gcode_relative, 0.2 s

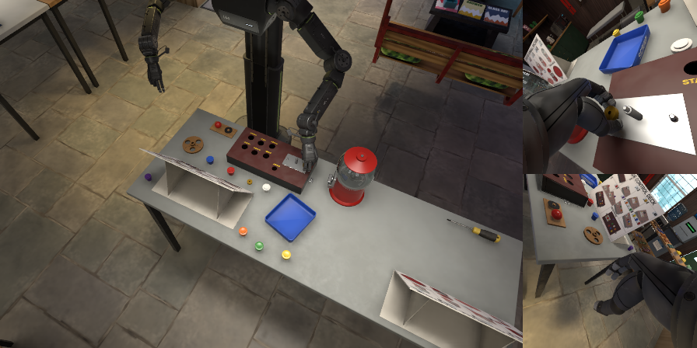R 396 -297 953, 0 0 -100, 76 65 0, 50, tips 13 8 104, 20 71 106, 5 71 105, -8 34 56, -18 33 50. L 438 502 876, 1 0 -100, -79 -61 0, 26, tips 14 -21 104, 20 -60 105, 5 -60 105, -8 -34 54, -18 -33 47. Base. Camera 1252 720 2090, -47 -25 -84, -48 88 0

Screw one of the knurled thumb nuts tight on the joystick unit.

T1 G91 G1 X0.0 Y-0.3 Z-0.1 A0.0 B0.0 C0.0 S50.3
T2 G91 G1 X-0.3 Y-0.4 Z0.1 A0.0 B0.1 C1.2 S18.8
T2 M100 (thumb) -0.7 -1.7 0.5
T2 M100 (index) 0.0 3.2 -0.3
T2 M100 (middle) 0.0 2.5 0.1
T2 M100 (little) -0.1 0.0 1.3
